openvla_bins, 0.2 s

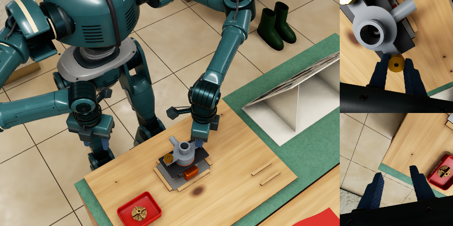R -204 84 1073, 0 58 81, 98 18 -13, 44. L 89 76 1141, 0 58 81, 20 -80 57, 25. Base. Camera 1103, 0 -58 -81

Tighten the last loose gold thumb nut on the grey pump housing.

128 128 128 128 128 128 103 128 128 128 128 178 197 41 128 128 128
